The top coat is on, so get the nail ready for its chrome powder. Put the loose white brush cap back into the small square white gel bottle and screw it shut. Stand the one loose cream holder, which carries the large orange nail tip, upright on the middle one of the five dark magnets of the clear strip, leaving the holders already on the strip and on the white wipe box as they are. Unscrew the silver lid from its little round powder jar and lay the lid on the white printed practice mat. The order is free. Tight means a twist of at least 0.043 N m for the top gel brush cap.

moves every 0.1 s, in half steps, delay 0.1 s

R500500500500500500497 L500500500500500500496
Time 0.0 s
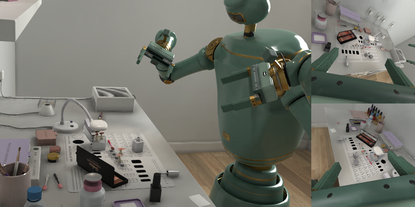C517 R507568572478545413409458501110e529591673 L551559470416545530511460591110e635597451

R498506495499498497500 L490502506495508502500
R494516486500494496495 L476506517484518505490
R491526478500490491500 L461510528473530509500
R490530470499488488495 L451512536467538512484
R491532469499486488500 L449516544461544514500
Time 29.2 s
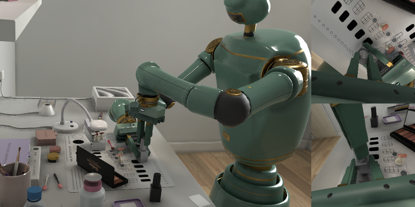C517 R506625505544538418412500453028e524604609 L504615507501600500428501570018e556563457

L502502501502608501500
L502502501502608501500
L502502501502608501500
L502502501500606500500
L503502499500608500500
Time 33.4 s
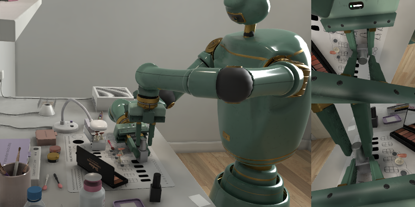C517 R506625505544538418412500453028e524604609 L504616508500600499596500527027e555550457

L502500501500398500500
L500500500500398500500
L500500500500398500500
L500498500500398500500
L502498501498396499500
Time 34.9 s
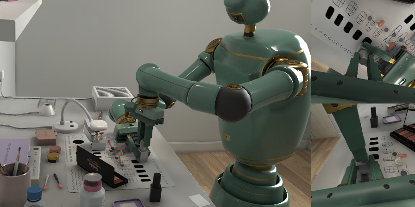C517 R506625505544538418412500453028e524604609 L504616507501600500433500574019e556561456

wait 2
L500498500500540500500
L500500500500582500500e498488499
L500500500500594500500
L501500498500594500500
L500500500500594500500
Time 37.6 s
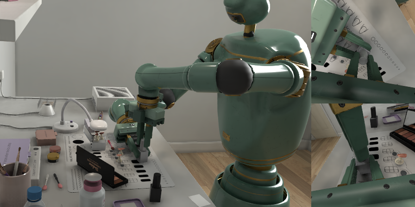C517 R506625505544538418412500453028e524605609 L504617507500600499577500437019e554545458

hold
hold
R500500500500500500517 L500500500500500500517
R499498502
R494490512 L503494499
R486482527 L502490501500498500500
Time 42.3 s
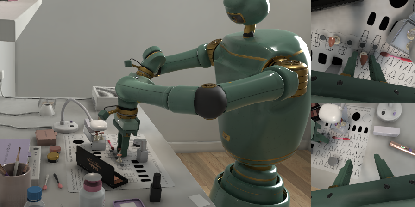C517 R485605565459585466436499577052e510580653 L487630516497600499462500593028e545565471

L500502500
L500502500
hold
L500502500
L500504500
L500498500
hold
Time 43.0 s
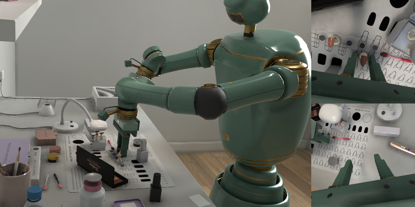C517 R485605565459585466436499577052e510580653 L487631516497600499462500593028e545566471

hold
hold
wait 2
L502500501500500500495
hold
hold
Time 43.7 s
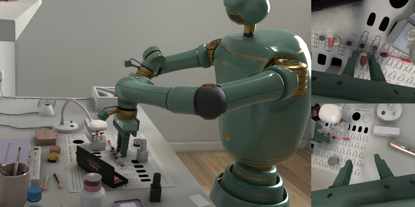C517 R485605565459585466436499577052e510580653 L487630516497600499463500593024e544565471

hold
L503498499500500500494
hold
L500498500500500500494
hold
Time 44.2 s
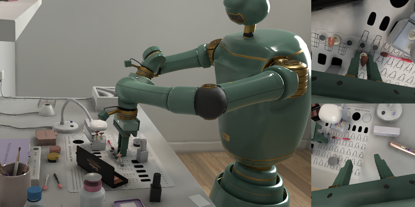C517 R485605565459585466436499577052e510580653 L487630516497600499463500593017e545565471

hold
hold
hold
hold
L502500501500500500504
hold
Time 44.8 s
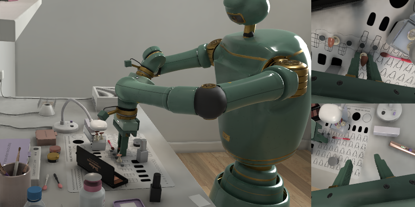C517 R485605565459585466436499577052e510580653 L487630516497600499463500593016e545565471

hold
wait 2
L500488500
L500476500500498500500
L499472497499488502500
L499476497500478500500
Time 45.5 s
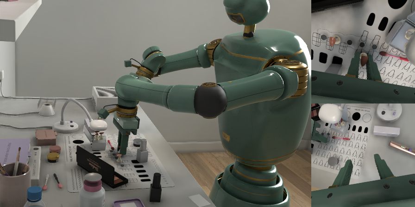C517 R485605565459585466436499577052e510580653 L487628516497600499462500592016e544564471

L498482495500472500500
L498488495500466500500
L499494493500464500500
L501498494500466500500
L499498493500466500500
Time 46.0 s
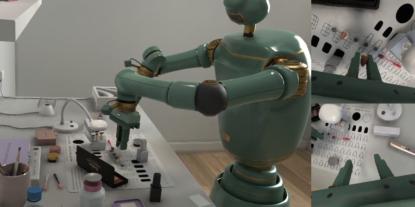C517 R485605565459585466436499577052e510580653 L486624514498600498438500578016e544563471

L499498493500464500500
L500498496500464500500
L498500495500464500500
L498500495500464500500
L498498495500466500500
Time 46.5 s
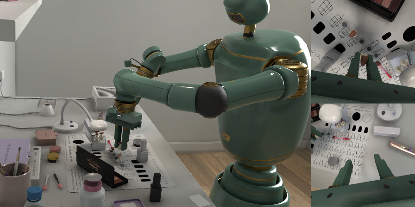C517 R485605565459585466436499577052e510580653 L486624512499600497415500552016e545564471

L498498495499466502500
L499498493499464502500
L499498493500464500500
L499498493501464498500
L499498493500464500500
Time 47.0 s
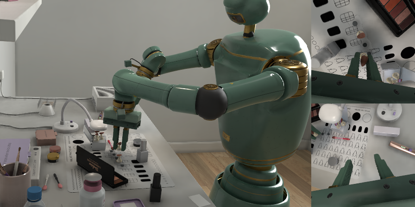C517 R485605565459585466436499577052e510580653 L485624510499600497402500521016e545566471

L498500490500466500500
L497504485500470500500
L494506481500476500500
L496508487499488502500
L498510495
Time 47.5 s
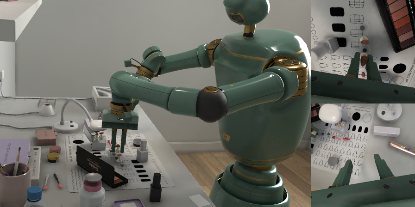C517 R485605565459585466436499577052e510580653 L484625507501600497400500490016e545567471

hold
hold
hold
L502502496501500498500
L503506495
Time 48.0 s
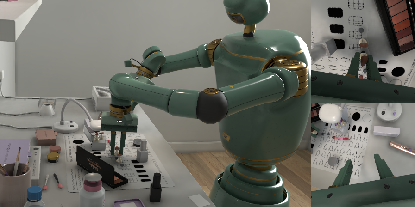C517 R485605565459585466436499577052e510580653 L484626506500600497401500489016e546568470

L503508499
L502506501
L502504501
L501504498
hold
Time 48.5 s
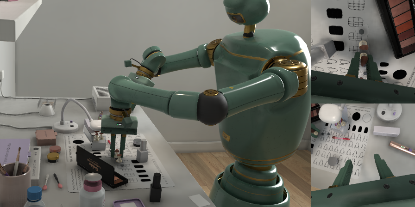C517 R485605565459585466436499577052e510580653 L484628506501600497401500489016e546569471

hold
hold
L502498501500500500515
L502498501500500500509
hold
hold
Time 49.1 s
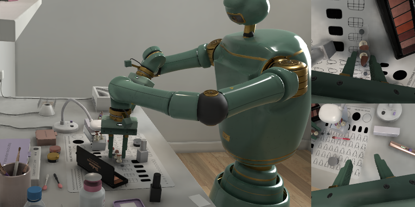C517 R485605565459585466436499577052e510580653 L484629505501600497401500489025e546569470

R503498499501508498500e492484494 L500490500
R504498497503524495500e479460480 L502476501
R505500494505540491500e470444462 L503460499
R509500491507554486500e468440443 L504450497
R512498490506562483500e471442434 L509438491500500500504
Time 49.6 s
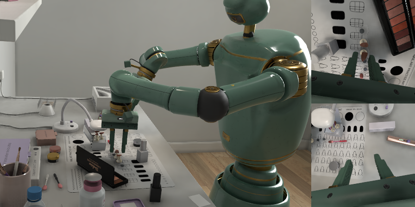C517 R485605564457588478455500589052e506573649 L484622505501600497401500489025e546567470

R512500490504562484500e478444437 L520424479498502499500
R512500490504562484500e483444440 L530422463495512502508
R513498488502562483500e489450447 L534432455489528504500
R514498485497562483500e494460450 L538448452485540503505
R514498482496564482500e497466453 L537460454482546504500
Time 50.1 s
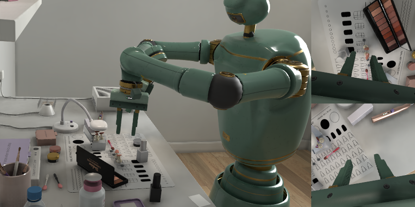C517 R488606561467594504513500599052e501558633 L491604497497600491400498504040e550555461

R515498479493564483500e498482459 L537468454480550503504
R516500477492562485500 L532472454479550505500
R517502475489562486500e502512470 L529474456480550508505
R517504471488562487500e504514475 L528476458482550509500
R518506469488562489500e504524479 L529478456483550512503
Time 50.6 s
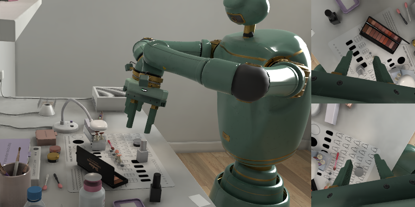C517 R492606555487599511568500573052e500555622 L499596484483596478413496550048e562546450

R517508466485562490500 L529482456482550513500
R517510466484562492500e505534487 L529484461484548514503
R518510464485564495500e505528487 L528484463486548518500
R516510463488564496500 L528486463488548519500
R514510464494562499500 L528486463488548519500
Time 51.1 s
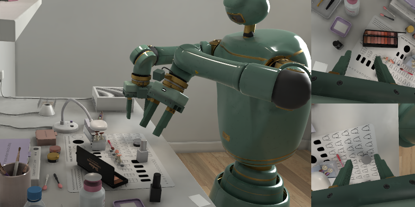C517 R497609546499600502598501521052e502562617 L507591473458588477446496584054e582545438

R511514470499562502500 L527486464489548521504
R510520476499562502500 L529486465491548522500
R506526483499558502500 L526490471491542518500
R503530490500550500500 L520492479493532514500
R500532496500532500500 L513496488497520510500
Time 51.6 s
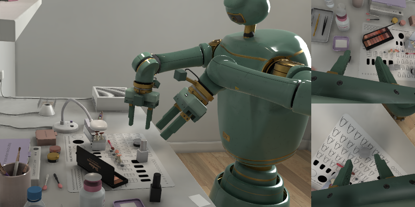C517 R499614539499600501593501464052e504570610 L514588464436577492487500599058e610550433

R502532496500514500500 L505496494500510504500
R503526499 L501498498499502502505
hold
L502500501500500500496
hold
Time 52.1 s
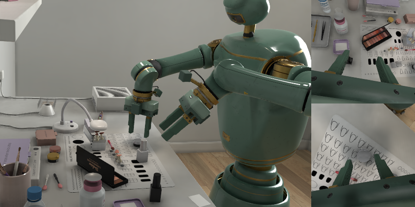C517 R499621538500600501589501455052e506576609 L515587463433574496494501600062e617551433

hold
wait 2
R503518499497500501495
R503534499497500501493
R502532501
R502522501
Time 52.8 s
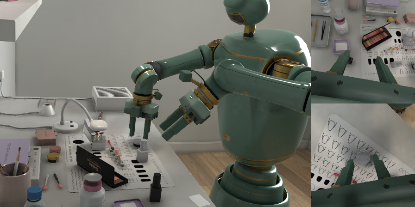C517 R500624538499600500589500455045e507578610 L515587463433574496494500600060e617551433

R503512499 L502498501
hold
R500498500
R500498500500500500460
R500498500500500500460
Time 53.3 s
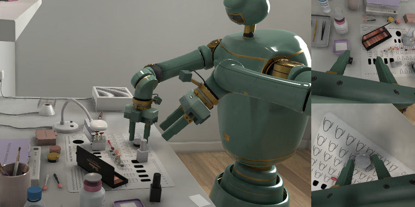C517 R500628538499600500589500455045e508580610 L515587463433574496494500600060e617551433

R502498501500500500464
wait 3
R500502500
R500508500
R502512501
R502516501
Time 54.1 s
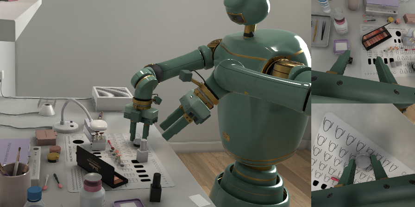C517 R500628538499600500589501455036e508580609 L515587463433574496494500600060e617551433

R502516501501490498500
R501514503501470498500
R499512502500458500500
R499514502500454500500
R499514502502464501500
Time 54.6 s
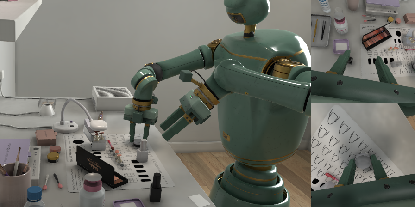C517 R500628538500600499597500476037e507579610 L515587463433574496494500600060e617551433

R499512502502484501500
hold
hold
R502510501500476500500
R502508501500432500500
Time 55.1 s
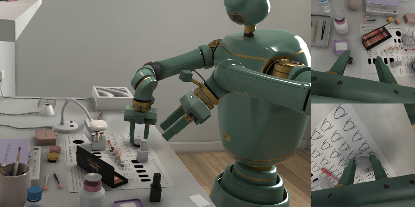C517 R500629538499600500599501490036e507578610 L515587463433574496494500600060e617551433

R501506503502404501500
R499504502502396501500
R499504502502394501500
R499504502502394501500
R499504502502396501500
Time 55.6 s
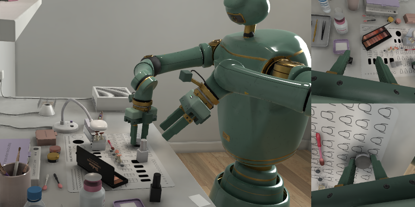C517 R500629538500600500569501572036e505572610 L515587463433574496494500600060e617551433

R499506502500396500500
R500504500500394500500
R500504500502396501500
R500504500501396503500
R500504500499394502500
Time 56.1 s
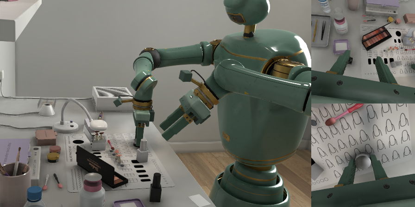C517 R500629537500600500478500597036e503564609 L515587463433574496494500600060e617551433

R500504500500394500500
R500504500500394500500
R500504500500396500500
R500506500500394500500
R500504500500394500500
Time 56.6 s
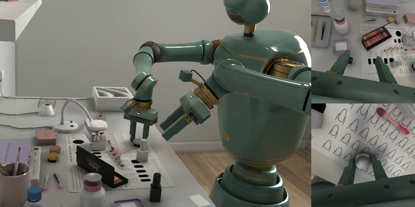C517 R500629538500600500406500534036e503558609 L515587463433574496494500600060e617551433

R500504500500394500500
R501504498500394500500
R501504498502396501500
R503504499500394500500
R502504501500394500500
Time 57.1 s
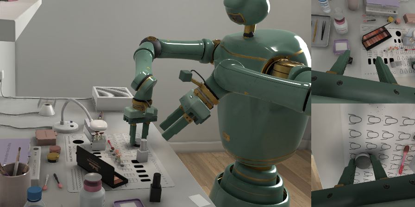C517 R500628538499600500420500439036e503552607 L515587463433574496494500600060e617551433

R502504501500394500500
R502506501500394500500
R502504501502394501500
R502504501502394501500
R502504501500418500500
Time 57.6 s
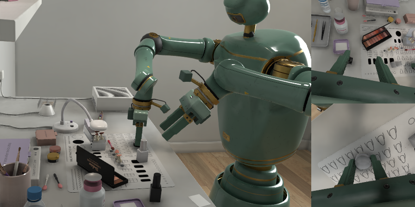C517 R500628538499600500508500400036e503548606 L515587463433574496494500600060e617551433

R502504501500462500500
hold
hold
R502500501
R502494501
R502488501
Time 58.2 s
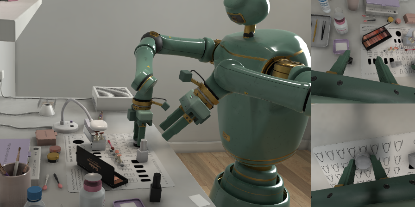C517 R500628538499600500534500406036e504547605 L515587463433574496494500600060e617551433

R500484500
R500480500
R502478501
R502486501
hold
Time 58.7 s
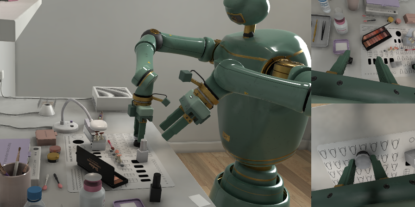C517 R500624538499600500534500406036e504544606 L515587463433574496494500600060e617551433

hold
hold
R495500520500508500500
R485500542501520498500
R479498559501528498500
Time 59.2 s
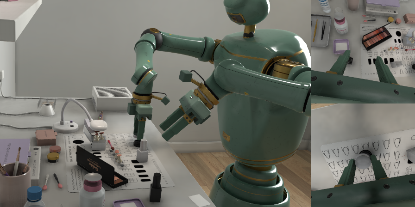C517 R499624541499600500529500404036e503544608 L515587463433574496494500600060e617551433

R479500563501530498500
R485516551501524498500
R491532531502514501500
R496532516502506501500
R500522504
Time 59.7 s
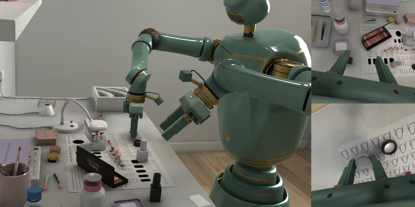C517 R495628554500600501509501400036e501545620 L515587463433574496494500600060e617551433

R502512501
R502506501
hold
hold
R500500500500500500514
R500500500500500500512
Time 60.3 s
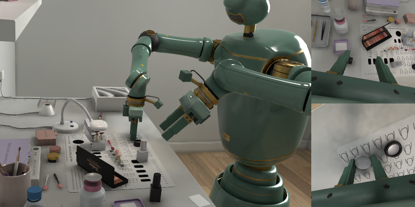C517 R495631554500600500509500400036e501547620 L515587463433574496494500600060e617551433

hold
hold
R502498501
R500484500
R500466500500502500500
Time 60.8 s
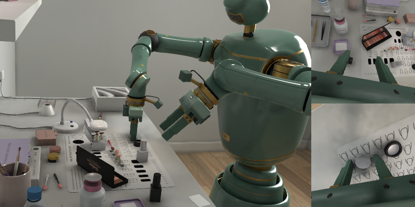C517 R495630554500600500509500400048e501547620 L515587463433574496494500600060e617551433

R503450513499514493504
R504442527498528486503
R502442535497538483500
R503446538497544480500
R502452539494546477500
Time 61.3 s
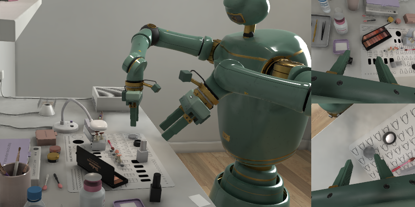C517 R495616560510599497486499401051e501541627 L515587463433574496494500600060e617551433

R503458542489544477503
R502462544487546478500
R502464546485546477500
R501466547482546478500
R500468545480546478504
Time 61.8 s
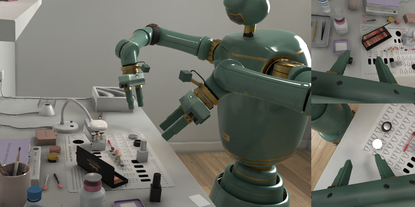C517 R496605571526594477444495417054e504542649 L515587463433574496494500600060e617551433

R500468545480546478500
R499470547480546478500
R499468547480546478500
R497468546481542479500
R497472537484534483500
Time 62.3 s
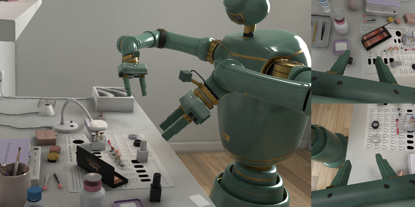C517 R495596584527581447413497451058e515548673 L515587463433574496494500600060e617551433

R499480524488524489505
R500490513494514495500
hold
R500500500500500500497
R500500500500498500500
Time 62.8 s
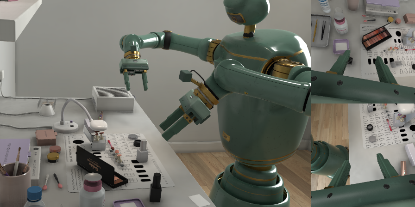C517 R495593588523575438406500466063e523550682 L515587463433574496494500600060e617551433

hold
hold
hold
hold
hold
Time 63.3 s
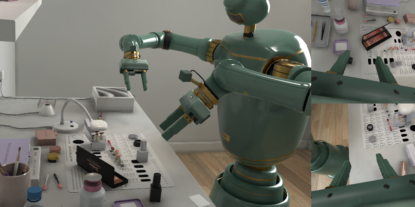C517 R494593588524575438406500465060e523550682 L515587463433574496494500600060e617551433

hold
hold
hold
